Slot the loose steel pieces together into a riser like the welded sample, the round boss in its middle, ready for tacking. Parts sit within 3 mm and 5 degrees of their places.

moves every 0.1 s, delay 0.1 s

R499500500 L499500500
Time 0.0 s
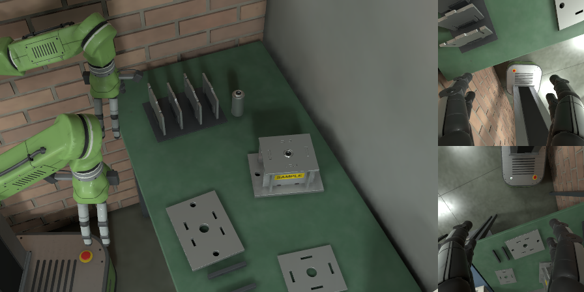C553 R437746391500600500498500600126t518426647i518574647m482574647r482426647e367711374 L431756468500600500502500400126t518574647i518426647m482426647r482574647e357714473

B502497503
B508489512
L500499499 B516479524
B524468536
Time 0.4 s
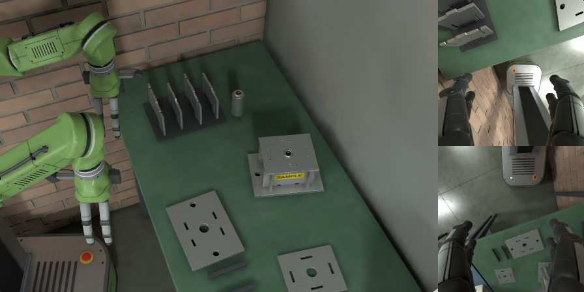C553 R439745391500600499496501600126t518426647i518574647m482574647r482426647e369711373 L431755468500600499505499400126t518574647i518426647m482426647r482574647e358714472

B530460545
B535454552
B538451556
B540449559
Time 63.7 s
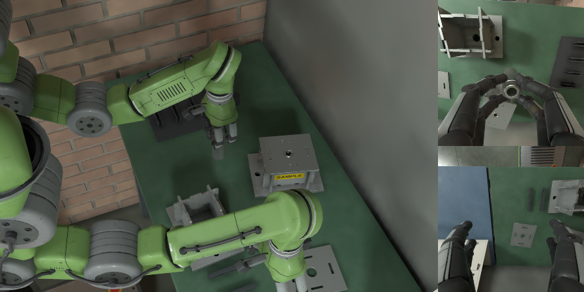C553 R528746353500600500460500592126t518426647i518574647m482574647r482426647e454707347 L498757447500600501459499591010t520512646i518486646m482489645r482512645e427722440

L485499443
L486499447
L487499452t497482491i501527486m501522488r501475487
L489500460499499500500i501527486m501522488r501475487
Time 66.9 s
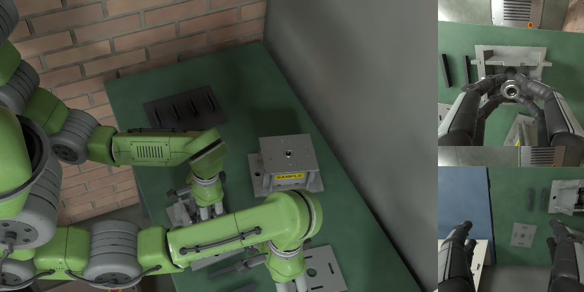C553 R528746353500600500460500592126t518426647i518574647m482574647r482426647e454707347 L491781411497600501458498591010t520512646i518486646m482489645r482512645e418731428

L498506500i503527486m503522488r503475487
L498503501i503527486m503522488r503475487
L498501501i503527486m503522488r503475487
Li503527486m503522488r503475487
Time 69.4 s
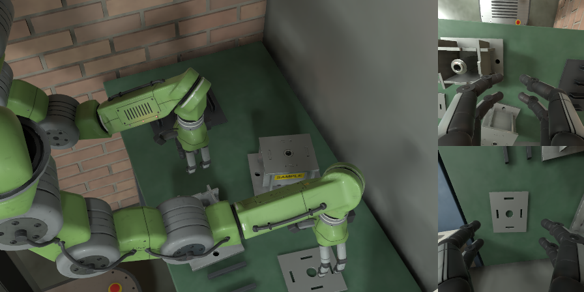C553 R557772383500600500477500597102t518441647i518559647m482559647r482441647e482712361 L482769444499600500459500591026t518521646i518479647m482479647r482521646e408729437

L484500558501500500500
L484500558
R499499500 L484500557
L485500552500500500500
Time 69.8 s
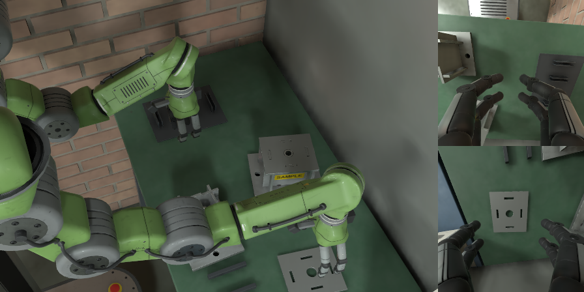C553 R557772383500600500477500597102t518441647i518559647m482559647r482441647e482712361 L475769468500600500459500591026t518521646i518479647m482479647r482521646e406728441

L488500544
L491500533
L493500521
L496499511
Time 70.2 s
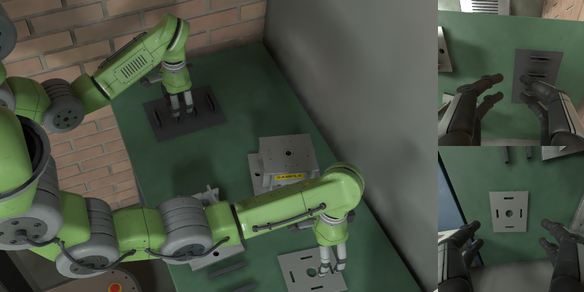C553 R557772383501600500477500597102t518441647i518559647m482559647r482441647e482712361 L470770486500600499459501591026t518521646i518479647m482479647r482521646e407727447

L498499504
hold
hold
hold
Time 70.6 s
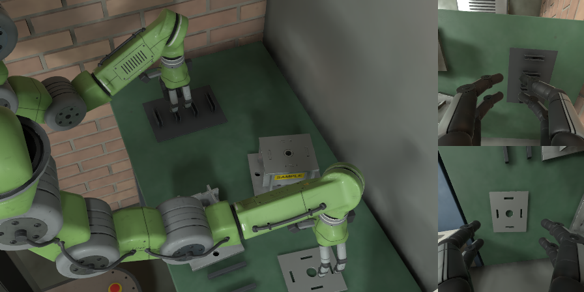C553 R557772383501600500477500597102t518441647i518559647m482559647r482441647e482712361 L470770490500600500459500591026t518521646i518479647m482479647r482521646e408726448

hold
hold
L499500499
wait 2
L499499499
hold
R499500500
R499503498
R498508497
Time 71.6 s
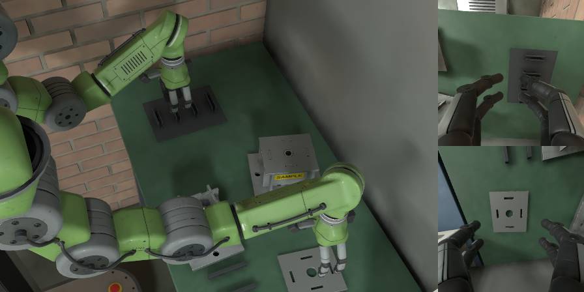C553 R557772383500600500477500597102t518441647i518559647m482559647r482441647e482712361 L470770489500600500459500591026t518521646i518479647m482479647r482521646e408727448

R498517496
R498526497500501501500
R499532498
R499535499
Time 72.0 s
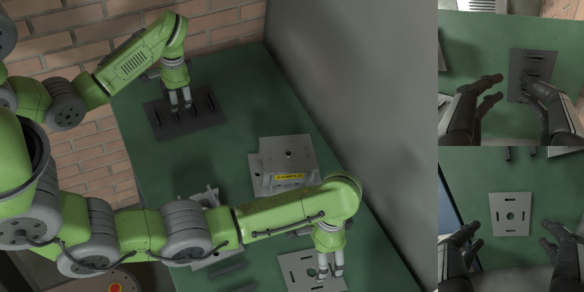C553 R556780382500600500477500597103t518441647i518559647m482559647r482441647e482714360 L470770489500600500459500591026t518521646i518479647m482479647r482521646e408727448

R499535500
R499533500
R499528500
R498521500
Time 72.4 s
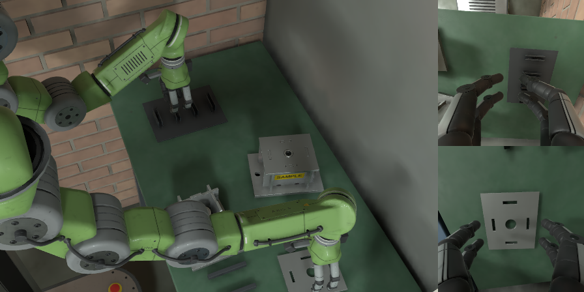C553 R556795382499600500477500597103t518441647i518559647m482559647r482441647e484715361 L470770489500600500459500591026t518521646i518479647m482479647r482521646e408727448

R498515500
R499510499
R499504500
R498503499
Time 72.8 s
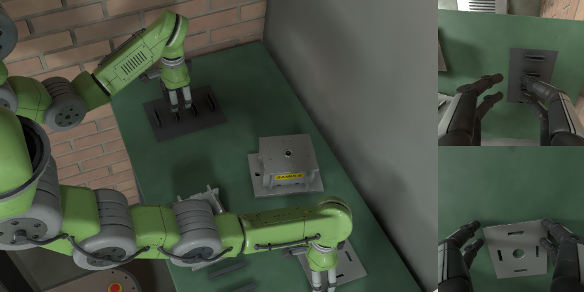C553 R557801382499600500477499597103t518441647i518560646m482560646r482441647e486715361 L470770489500600500459500591026t518521646i518479647m482479647r482521646e408726448

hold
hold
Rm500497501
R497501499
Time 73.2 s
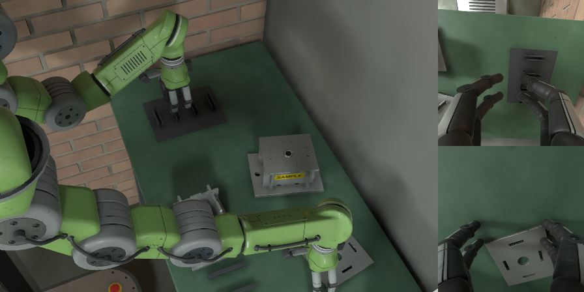C553 R557802382500600501477499597103t518441647i518560646m482561646r482441647e486715361 L470770489500600500459500591026t518521646i518479647m482479647r482521646e408727448

R497497499m500496501
R499491500498499500500
R507484504499495499500m500497501
R513482509499492500500m500500501
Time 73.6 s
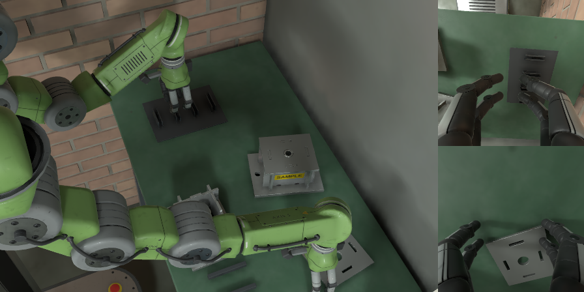C553 R557800382500600500477500597103t518440647i518560646m482559647r482441647e485716361 L470770489500600500459500591026t518521646i518479647m482479647r482521646e408727448

R518488512499490500500m500501500
R519495512499489500500
R513498509500492500500e533452513
R505496504500496499500e519467507
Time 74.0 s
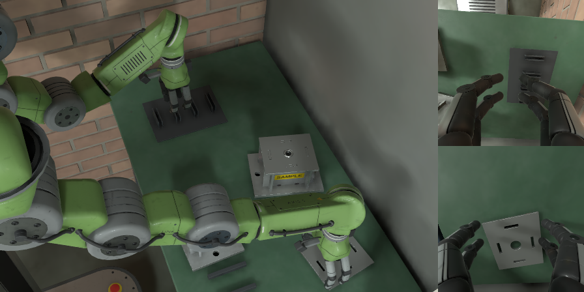C553 R564796387500600499464501593103t518440647i518560646m482559647r482441647e496704366 L470770489500600500459500591026t518521646i518479647m482479647r482521646e408727448

Re505487502
hold
hold
hold
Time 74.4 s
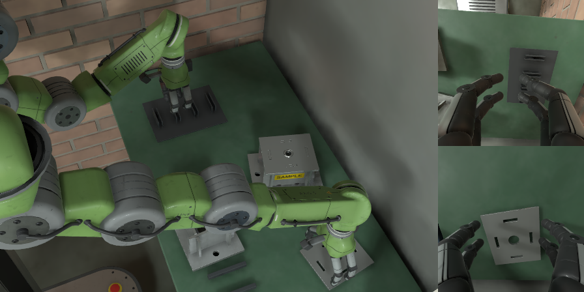C553 R566796388500600499460501592103t518440647i518560646m482559647r482441647e500696368 L470770489500600500459500591026t518521646i518479647m482479647r482521646e407726448

hold
hold
R496499499 B502500500
R493499497 B505500500
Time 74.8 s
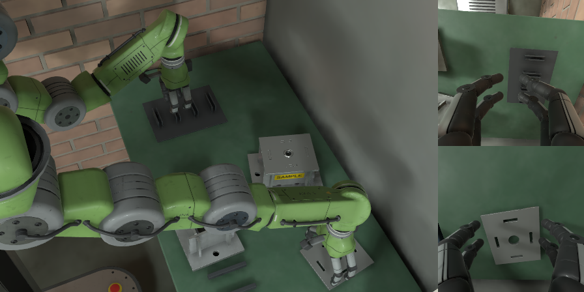C553 R566796388500600499460501592103t518440647i518560646m482559647r482441647e500696368 L470770489500600500459500591026t518521646i518479647m482479647r482521646e408726448

R490499496 B508500500
R490499496 B509500500
R488499495 B511500500
R486499494 B513500500
